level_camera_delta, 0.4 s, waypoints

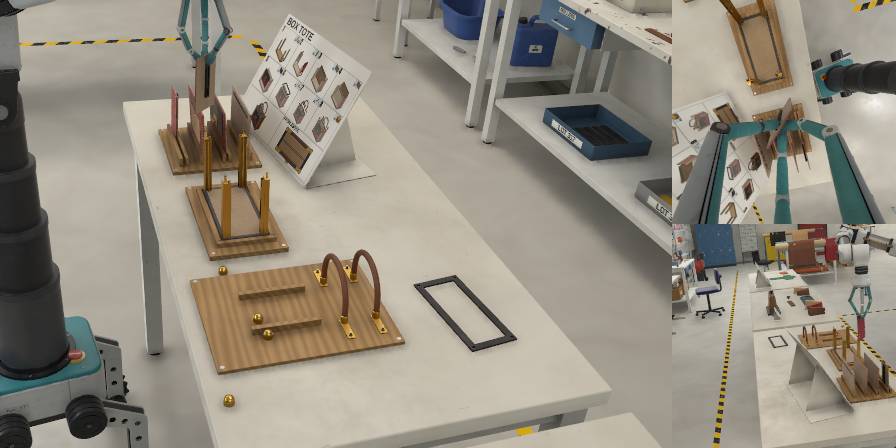R -231 626 1629, 0 100 0, -90 0 44, 2, tips 0 -14 197, 4 -1 199, -4 -1 199. Base. Camera 909, 4 53 85, 100 -8 0

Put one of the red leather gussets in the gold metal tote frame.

R545501448500560500520t500514496i474489487m526489487 B500500500
